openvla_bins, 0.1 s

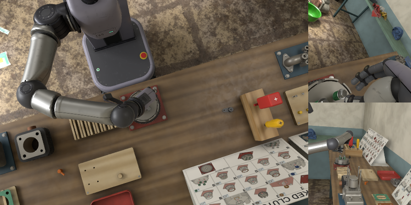R -30 -17 988, 0 11 99, 73 -68 7, 17, tips 13 24 105, 20 54 106, 5 54 106, -8 34 55. Base. Camera 1122, 0 -11 -99

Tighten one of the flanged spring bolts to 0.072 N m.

128 128 133 128 128 128 56 128 128 128 128 128 128 128 128 128 128 128 128 128 128 128
